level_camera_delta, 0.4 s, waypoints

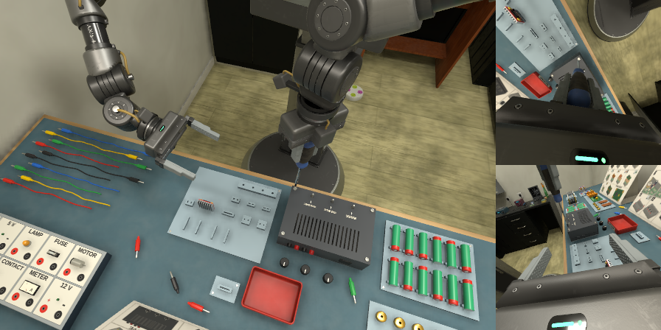R -114 554 371, 89 26 -39, -40 0 -92, 110. L 108 484 329, 0 100 0, 90 0 43, 29. Base. Camera 719, -1 85 53, 100 2 0

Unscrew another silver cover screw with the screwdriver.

L479490433500450500471 B500500500
